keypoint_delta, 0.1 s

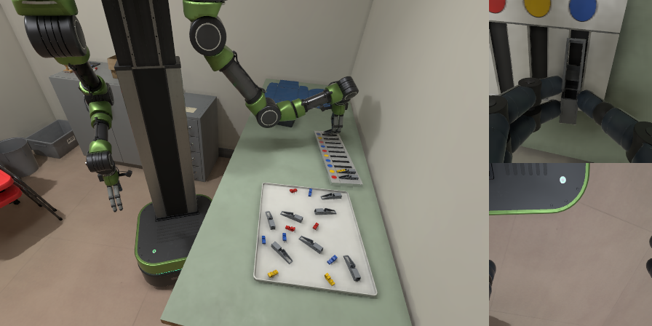R -530 824 777, 7 99 -13, 33 -15 -93, 126, tips 0 -75 146, 12 74 147, -12 74 147. L 460 606 1060, 9 99 -6, 5 6 100, 10, tips 0 14 145, 12 -14 147, -12 -14 146. Base. Camera 1476, 2 62 79, 100 -3 0

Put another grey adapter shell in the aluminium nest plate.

R500500500t500500500i500500500m500500500 L500508503500498489501499510t500491497i500506498m500506498 B500500500
